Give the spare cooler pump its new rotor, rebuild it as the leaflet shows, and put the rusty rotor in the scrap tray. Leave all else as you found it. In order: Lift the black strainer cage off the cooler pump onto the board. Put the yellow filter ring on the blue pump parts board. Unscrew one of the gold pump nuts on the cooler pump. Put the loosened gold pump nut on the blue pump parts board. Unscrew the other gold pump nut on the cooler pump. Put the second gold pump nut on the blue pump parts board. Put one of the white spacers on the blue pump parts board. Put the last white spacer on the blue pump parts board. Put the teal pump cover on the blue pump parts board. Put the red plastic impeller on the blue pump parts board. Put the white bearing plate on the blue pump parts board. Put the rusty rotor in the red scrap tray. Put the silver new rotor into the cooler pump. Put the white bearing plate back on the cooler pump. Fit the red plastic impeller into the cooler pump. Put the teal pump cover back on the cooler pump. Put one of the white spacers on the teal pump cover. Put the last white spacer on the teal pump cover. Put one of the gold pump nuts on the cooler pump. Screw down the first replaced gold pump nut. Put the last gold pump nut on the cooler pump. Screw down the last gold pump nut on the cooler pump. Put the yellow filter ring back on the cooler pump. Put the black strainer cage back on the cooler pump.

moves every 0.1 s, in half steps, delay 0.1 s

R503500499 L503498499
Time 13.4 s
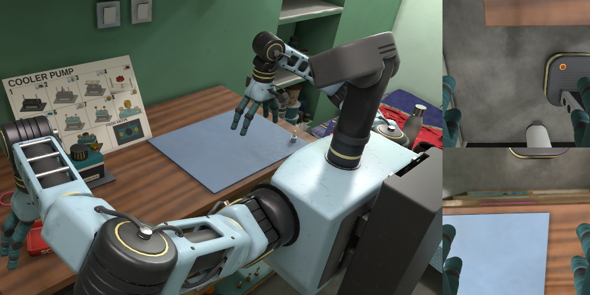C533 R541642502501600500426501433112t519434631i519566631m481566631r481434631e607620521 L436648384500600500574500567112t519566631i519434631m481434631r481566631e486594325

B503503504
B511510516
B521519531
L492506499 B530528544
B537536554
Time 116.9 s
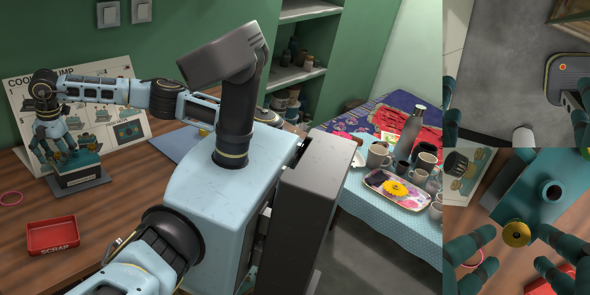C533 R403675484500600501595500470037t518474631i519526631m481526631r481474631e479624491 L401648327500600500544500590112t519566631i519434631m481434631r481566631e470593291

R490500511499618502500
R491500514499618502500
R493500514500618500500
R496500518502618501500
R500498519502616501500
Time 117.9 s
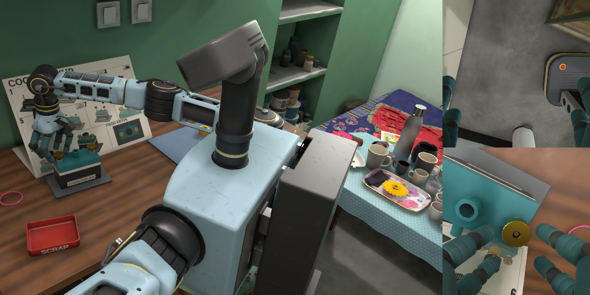C533 R401675490500600501447501415037t518474631i519526631m481526631r481474631e477624487 L401648327500600500544500590112t519566631i519434631m481434631r481566631e470593291

R515498512500588500500
R513498507499560502500
R509498503500532500500
R506500502
hold
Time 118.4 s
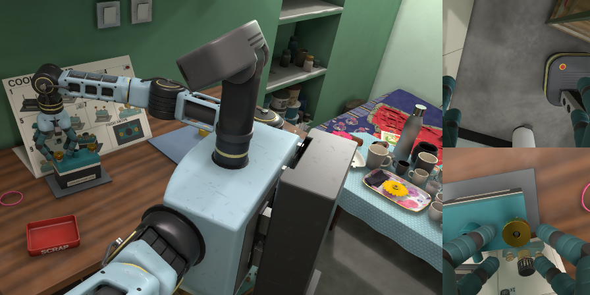C533 R402675492501600501411501454037t518474631i519526631m481526631r481474631e479624490 L401648327500600500544500590112t519566631i519434631m481434631r481566631e470593291

hold
hold
Rt500505500i500495500m500496500r500504500
hold
Rt500505500i500495500m500496500
Rt500505500i500495500m500496500r500504500
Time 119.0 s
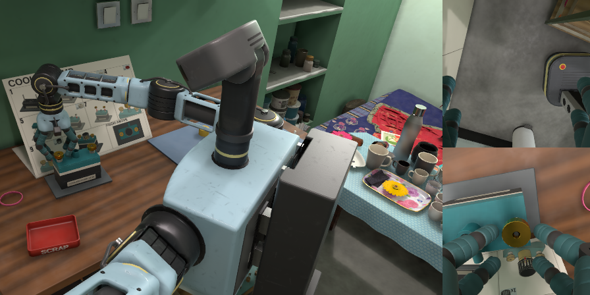C533 R402675492501600501411501454030t518477631i519523631m481524631r481477631e479624490 L401648327500600500544500590112t519566631i519434631m481434631r481566631e470593291

Rt500505500i500495500m500496500r500504500
Rt500505500i500495500m500496500r500504500
Rt500499500i500499500m500496501r500504501
Rt500499500m500496501r500504501
R503498499499494502500m500496500r500504500
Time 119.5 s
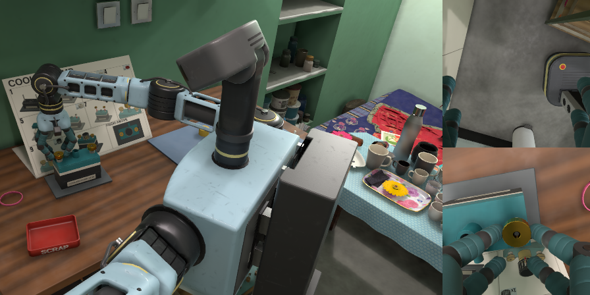C533 R402675492501600501411501454023t518481632i519520632m481518631r481482631e479624490 L401648327500600500544500590112t519566631i519434631m481434631r481566631e470593291

R501498498499484502500m500494500r500505500
R499498497500470500500m500494500r500506500
R497500497500454500500m500495500
R498500495500444500500m500495500r500505500
R498498493500440500500m500494500r500506500
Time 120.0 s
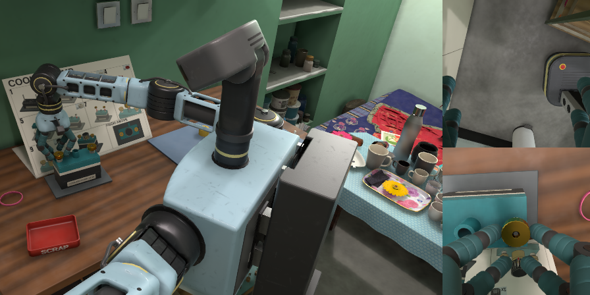C533 R402675491501600501420501440024t518480632i519520632m481511631r481489631e478624489 L401648327500600500544500590112t519566631i519434631m481434631r481566631e470593291

R498498493500438500500r500506500
R498498493500438500500t500503499i500495499m500497499r500503499
R498500493500438500500t500508498i500488497m500492496r500508496
R499500491500438500500t500512496i500482494m500486492r500514492
R501500490500438500500t500512496i500481493m500485492r500515492
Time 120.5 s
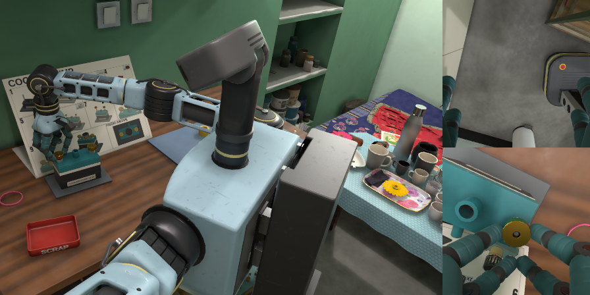C533 R400675490500600501452501412022t518481631i519519632m481507631r481493631e477624486 L401648327500600500544500590112t519566631i519434631m481434631r481566631e470593291

R503498491500438500500m500485492
R503498491500438500500
R503500491500438500500
R505500491500440500500
R505500491500440500500
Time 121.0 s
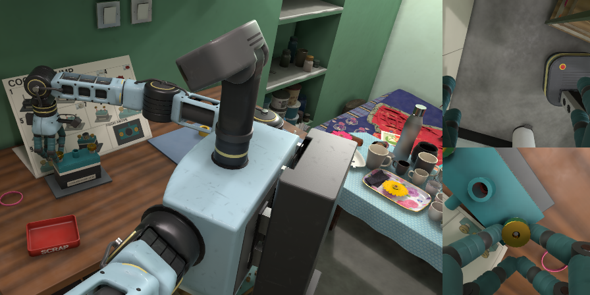C533 R400675488500600501504501400019t518483631i519517631m481506630r481495630e476623485 L401648327500600500544500590112t519566631i519434631m481434631r481566631e470593291

R507500492500438500500
R507498492500438500500
R509498493500438500500
R509498493500438500500
R511498493500438500500
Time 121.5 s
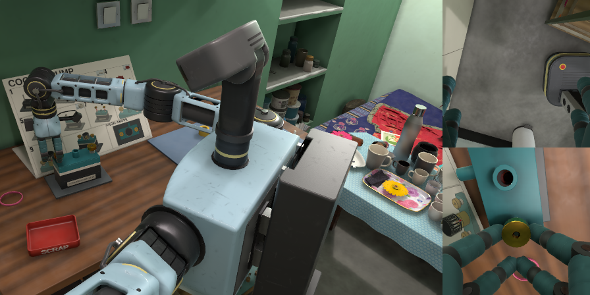C533 R400675486500600501549501413019t518483631i519518631m481506630r481495630e477624486 L401648327500600500544500590112t519566631i519434631m481434631r481566631e470593291

R511498493500438500500
R513500494500438500500
R512500496500438500500
R512500496498438499500
R514498496498438499500
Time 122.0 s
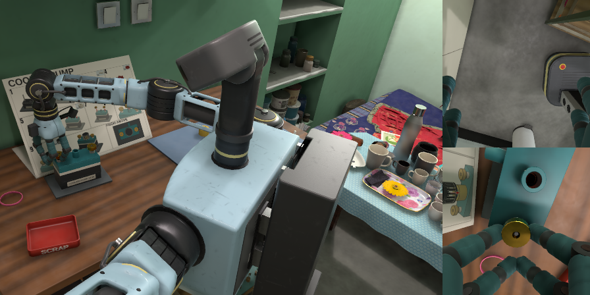C533 R402675484500600501584501446019t518483631i519517631m481506630r481495630e478624489 L401648327500600500544500590112t519566631i519434631m481434631r481566631e470593291

R513498498500440500500
R513500498500440500500
R515500501500438500500
R515498501500438500500
R514498503500438500500
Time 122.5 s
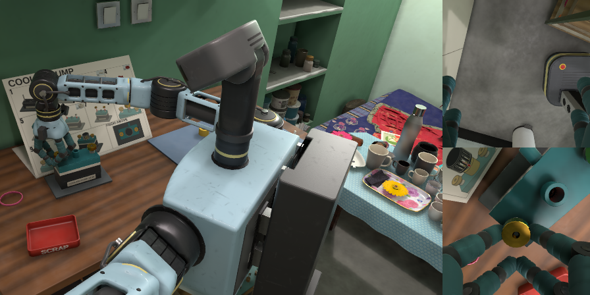C533 R404675483499600501600501491019t518483631i519517631m481506630r481495630e480624492 L401648327500600500544500590112t519566631i519434631m481434631r481566631e470593291

R514498503500438500500
R514500503498438499500
R513500505498440499500
R513498505500440500500
R513498507500438500500
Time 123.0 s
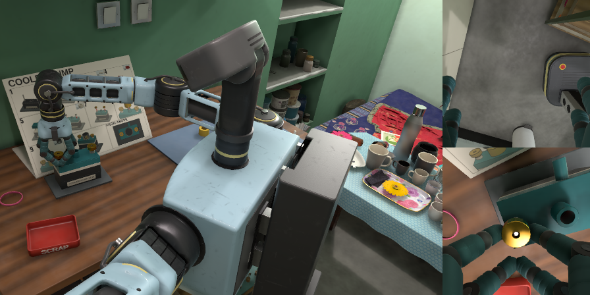C533 R406675483499600500592500538019t518483631i519517631m481506630r481495630e482624495 L401648327500600500544500590112t519566631i519434631m481434631r481566631e470593291

R510498508500438500500
R510498508500438500500
R510498508500444500500
R508498507500454500500
R506498506500470500500
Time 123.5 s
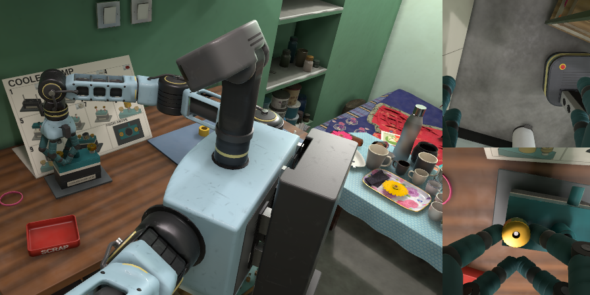C533 R408675485500600500565500576019t518483631i519517631m481506630r481495630e484624498 L401648327500600500544500590112t519566631i519434631m481434631r481566631e470593291

R503494503500484500500
hold
R502494501
hold
hold
hold
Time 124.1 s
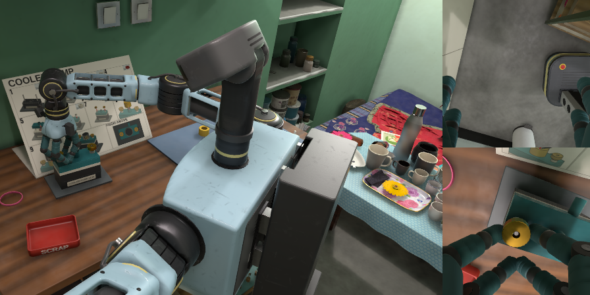C533 R408675485500600500554500584019t518483631i519518632m481506630r481495630e484624498 L401648327500600500544500590112t519566631i519434631m481434631r481566631e470593291

hold
R504498501
hold
hold
R504498501500500500500
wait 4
Rt500508498i500487495m500490495r500510495
Rt500502500i500496499m500497499r500503499
Rt500499500i500501500m500501500r500499500
Rt500497500i500504500m500503500r500497500
Rt500495500i500505500m500506500r500494500
Rt500488499i500511499m500518500r500482500
Rt500492499i500506499
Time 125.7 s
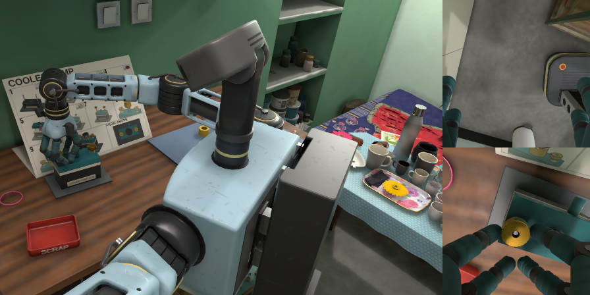C533 R408674485500600500554500584028t518478631i519522632m481510631r481490631e484624498 L401648327500600500544500590112t519566631i519434631m481434631r481566631e470593291

Rt500498499
Rt500502500
Ri500499500m500503500r500497500
R503500499500504500500
R501498498499522502500
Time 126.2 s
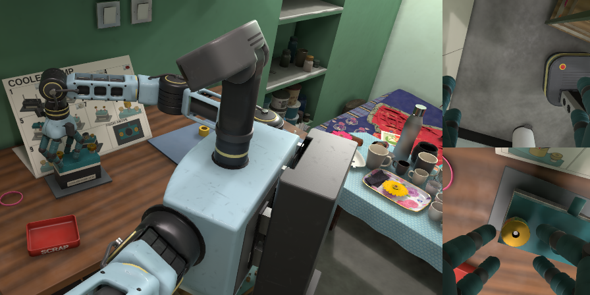C533 R408675485500600500554500584037t518473631i519526631m481525631r481475631e484624498 L401648327500600500544500590112t519566631i519434631m481434631r481566631e470593291

R498496495499546502500
R494496494499576502500
R491498490500600500500
R486500491500612500500
R485500495500616500500
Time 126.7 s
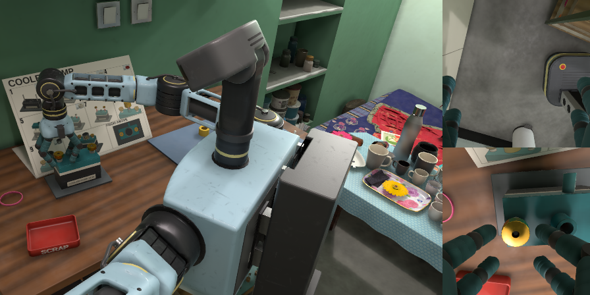C533 R406674484500600500588500548036t518474631i519526631m481526631r481474631e483624496 L401648327500600500544500590112t519566631i519434631m481434631r481566631e470593291

R484500498500618500500
R485498501502618501500
R486498504502618501500
R487498506501618503500
R488500511499618502500
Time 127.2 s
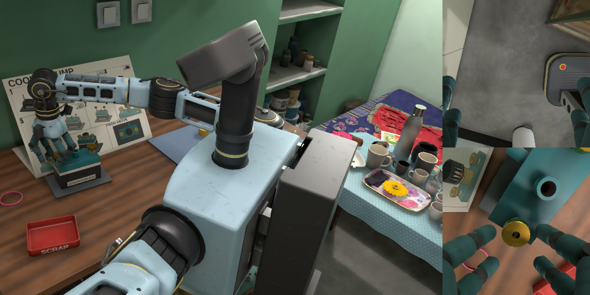C533 R402674484500600501592500460036t518474631i519526631m481526631r481474631e479624490 L401648327500600500544500590112t519566631i519434631m481434631r481566631e470593291

R489500513499618502500
R492500516500618500500
R494498517500618500500
R498498518502618501500
R502498520502618501500
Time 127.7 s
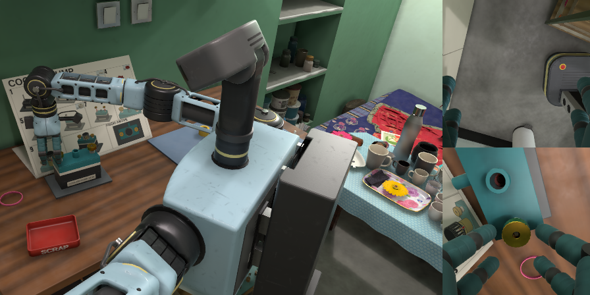C533 R400674487500600500524500403036t518474631i519526631m481526631r481474631e477623486 L401648327500600500544500590112t519566631i519434631m481434631r481566631e470593291

R508500520502618501500
R510500519499618502500
R513500517499618502500
R514500515499612502500
R514500514500596500500
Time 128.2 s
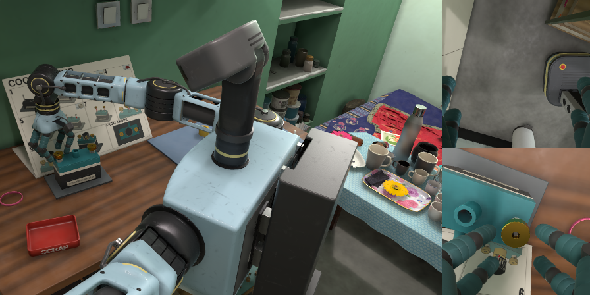C533 R401675490500600501438501422036t518474631i519526631m481526631r481474631e477623487 L401648327500600500544500590112t519566631i519434631m481434631r481566631e470593291

R512500508500572500500
R509500503500542500500
hold
hold
R504498501
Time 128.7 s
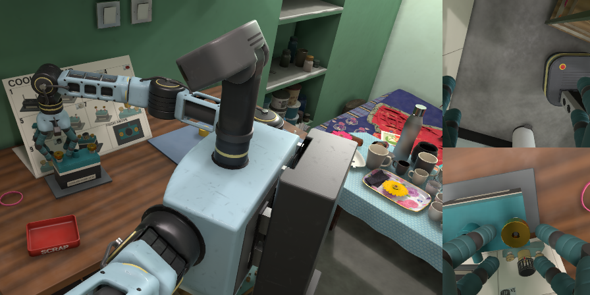C533 R402675492501600501411501454036t518474631i519526631m481526631r481474631e479624490 L401648327500600500544500590112t519566631i519434631m481434631r481566631e470593291

hold
Rt500504500i500495500m500495500r500505500
hold
Rt500504500
Rt500504500i500495500m500495500r500505500
Rt500504500i500496500m500495500r500505500
Rt500504500i500496500r500505500
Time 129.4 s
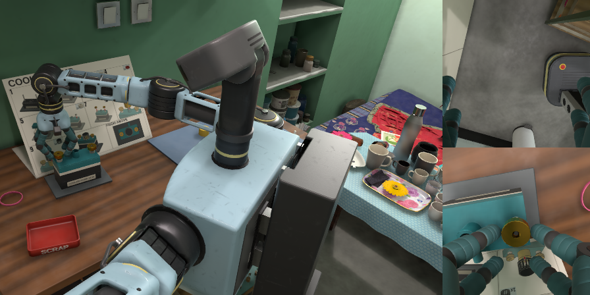C533 R402675492501600501411501454027t518478631i519521631m481521631r481479631e479624490 L401648327500600500544500590112t519566631i519434631m481434631r481566631e470593291

Rt500502500i500501500m500495500r500505500
Rt500499500i500501500m500495500r500505500
R504500499500498500500r500505500
R503500499500488500500m500495500r500505500
R501500498500476500500m500495500r500505500
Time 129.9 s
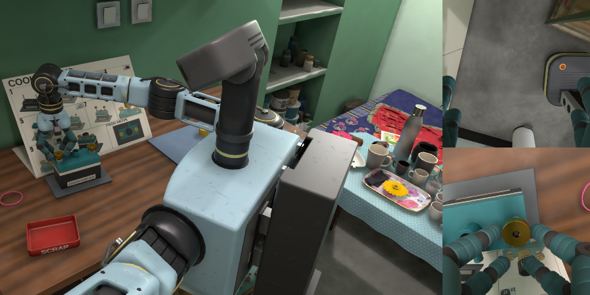C533 R402675492501600501412501453025t518479631i519521631m481514631r481486631e479624490 L401648327500600500544500590112t519566631i519434631m481434631r481566631e470593291

R497498497500460500500r500505500
R498498495500448500500m500495500r500505500
R496498494500442500500m500495500r500505500
R496500492500438500500r500504500
R496500492500438500500t500502500i500496499m500497499r500503499
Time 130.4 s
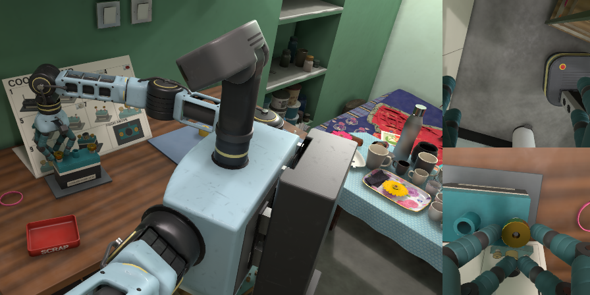C533 R401675491501600501430501429026t518479631i519521631m481508631r481493631e478623488 L401648327500600500544500590112t519566631i519434631m481434631r481566631e470593291

R498498493500438500500t500507498i500489496m500491495r500509495
R501498492500438500500t500505500i500495500m500497500r500502500
R501498492500438500500t500501500i500499500m500497499r500503499
R503498491500438500500t500504498i500493498m500491496r500509496
R503498491500440500500t500508496i500486494m500485492r500515492
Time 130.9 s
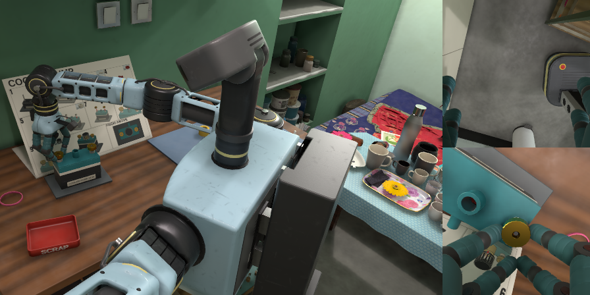C533 R400675489500600501471501404022t518481631i519519631m481507632r481494632e476623485 L401648327500600500544500590112t519566631i519434631m481434631r481566631e470593291

R503498491500438500500t500510496i500483493m500484491r500517491
R505498491500438500500m500484492
R505498491500438500500i500485494
R507498492500440500500
R507498492500438500500
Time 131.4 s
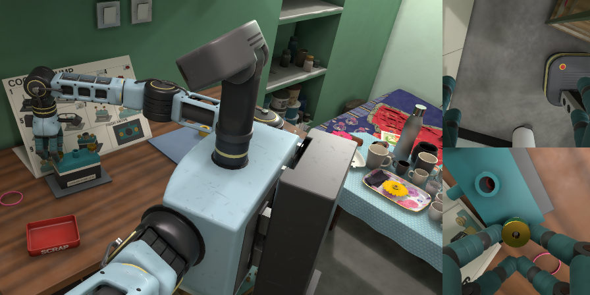C533 R400675487500600501519501402019t519482630i519518630m481506631r481495631e476623485 L401648327500600500544500590112t519566631i519434631m481434631r481566631e470593291

R509498493500438500500
R509498493500438500500
R511498493498438499500
R511498493498438499500
R510498495500438500500
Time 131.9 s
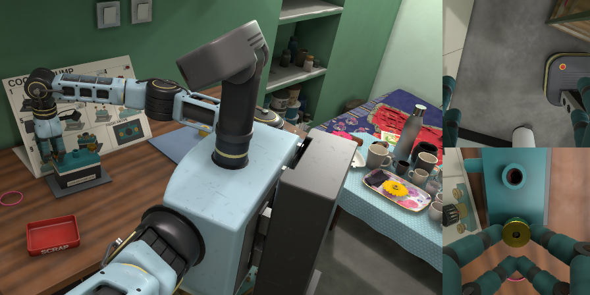C533 R400675485500600501558501419019t519482630i519518630m481506631r481495631e477623487 L401648327500600500544500590112t519566631i519434631m481434631r481566631e470593291

R512498496500438500500
R512498496500438500500
R514498496500438500500
R513498498500438500500
R513498498500438500500
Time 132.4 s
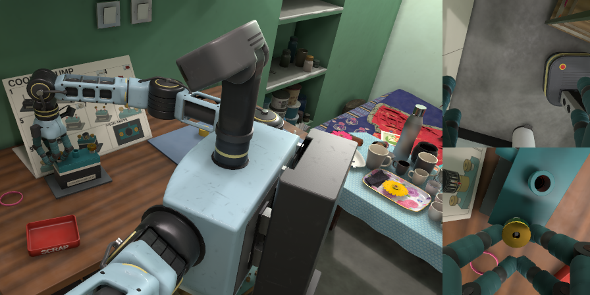C533 R402675484499600501591501460019t519482630i519518630m481506631r481495631e479624490 L401648327500600500544500590112t519566631i519434631m481434631r481566631e470593291

R515498501500440500500
R515498501500440500500
R515498501500438500500
R514498503500438500500
R513498505500438500500
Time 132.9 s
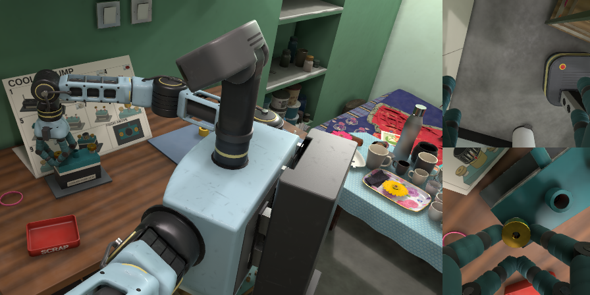C533 R404675483499600501600501506019t518482630i519518630m481506631r481495631e481624494 L401648327500600500544500590112t519566631i519434631m481434631r481566631e470593291

R513498505500438500500
R513498505500438500500
R511498506500438500500
R511498506500438500500
R510498508500438500500
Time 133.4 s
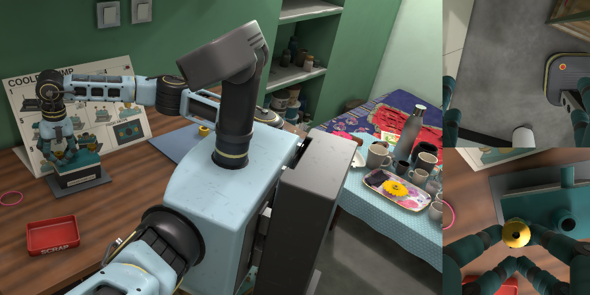C533 R406675484499600500585501552019t518482630i519518630m481506631r481495631e483624496 L401648327500600500544500590112t519566631i519434631m481434631r481566631e470593291

R510498508500442500500
R508498507500450500500
R506496506500462500500
R505494504
R503492503500492500500
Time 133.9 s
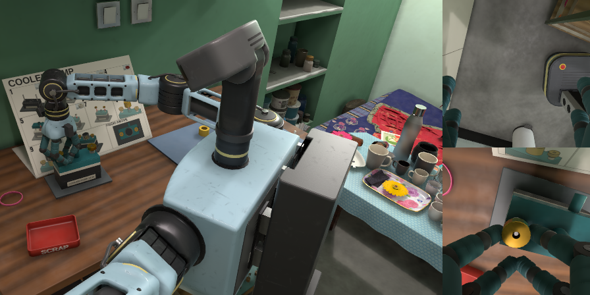C533 R408675485499600500557500582019t518482630i519518630m481506631r481495631e484624498 L401648327500600500544500590112t519566631i519434631m481434631r481566631e470593291

R504492501500498500500
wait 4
R504498499500500500500
hold
hold
hold
R504498501
hold
hold
hold
Rt500507498i500486495m500486493r500515493
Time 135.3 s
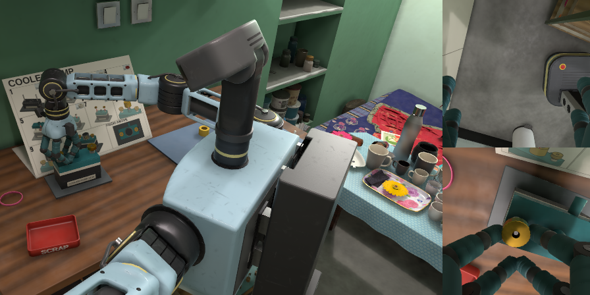C533 R408675485500600500554500584019t519482630i519518630m481506631r481495631e484624498 L401648327500600500544500590112t519566631i519434631m481434631r481566631e470593291

Rt500503499i500493498m500494497r500507497
Rt500499500i500501500m500501500r500499500
Rt500498500i500503500m500503500r500497500
Rt500496500i500505500m500504500r500495500
Rt500490500i500511500m500517500r500483500
Rt500490500i500508500m500517500r500482500
Rt500496501i500503501
Rt500502501
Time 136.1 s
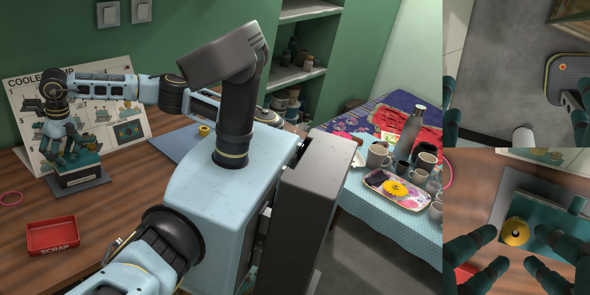C533 R408674485500600500554500584034t519474630i519525631m481515631r481485631e484624498 L401648327500600500544500590112t519566631i519434631m481434631r481566631e470593291

R501498498499514502500m500503500
R499496496499536502500t500502500
R494496494500564500500
R491496490500592500500
R488498492502608501500
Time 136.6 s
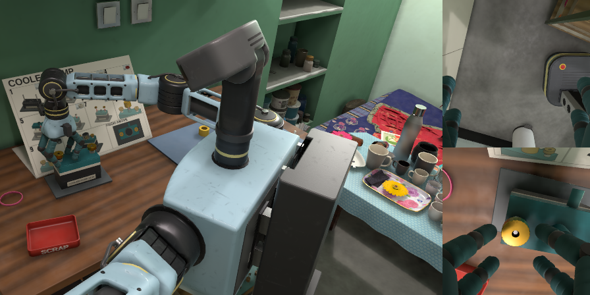C533 R407674485500600500569500573036t519474631i519526632m481525631r481474631e483623497 L401648327500600500544500590112t519566631i519434631m481434631r481566631e470593291

R486500493502616501500
R484500497499618502500
R485500499499618502500
R484500503499618502500
R485500505500618500500
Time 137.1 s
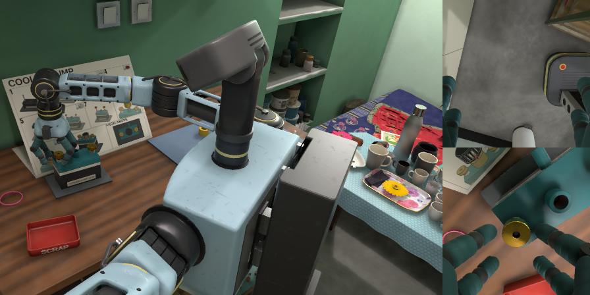C533 R404674483499600500600501494036t519474631i519526632m481526631r481474631e480623492 L401648327500600500544500590112t519566631i519434631m481434631r481566631e470593291

R487498508500618500500
R489498513502618501500
R492500516502618501500
R494500517502616501500
R498500518499618502500
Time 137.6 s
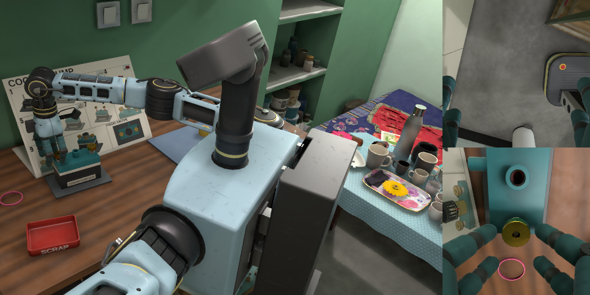C533 R401674485500600501555501417036t519474631i519526632m481526631r481474631e477623487 L401648327500600500544500590112t519566631i519434631m481434631r481566631e470593291

R500500519499618502500
R505500521500618500500
R508500520500618500500
R511500517500618500500
R514500515500616500500
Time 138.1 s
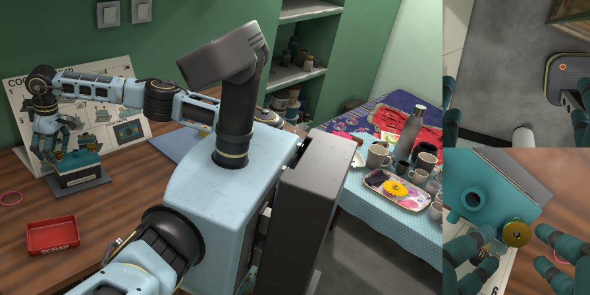C533 R400675489501600501468501405036t519474631i519526632m481526631r481474631e476623486 L401648327500600500544500590112t519566631i519434631m481434631r481566631e470593291

R514500514500602500500
R515498512500582500500
R511498506499554502500
R508498503
hold
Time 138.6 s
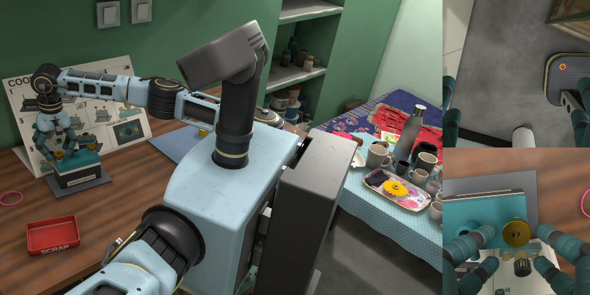C533 R402675492501600501413501450036t519474631i519526632m481526631r481474631e479623490 L401648327500600500544500590112t519566631i519434631m481434631r481566631e470593291

R504500499500502500500
hold
hold
R504498501t500503500i500496500m500498500r500503500
Rt500505500i500494500m500495500r500505500
Rt500505500i500494500r500505500
